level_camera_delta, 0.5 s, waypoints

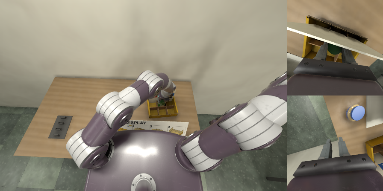R 416 749 187, 0 100 0, -98 0 18, 24. L 139 805 433, -4 99 14, 97 0 25, 45. Base. Camera 909, 0 86 51, 100 0 0

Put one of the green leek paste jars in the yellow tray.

R500500500500500500500 L501512499500500500494 B500500500
